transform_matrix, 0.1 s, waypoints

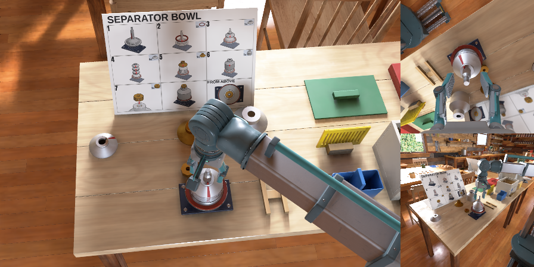R 559 -482 961, 0 0 -100, 90 -44 0, 56. Camera 652 -24 1942, -8 -50 -86, -99 11 2
matrix: 0.443 0.897 0.001 0.559 0.897 -0.443 0.001 -0.482 0.001 0.001 -1.000 0.961; gripper: 0.056

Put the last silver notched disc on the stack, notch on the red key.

matrix: 0.203 0.979 0.003 0.622 0.979 -0.203 -0.001 -0.526 0.000 0.003 -1.000 1.006
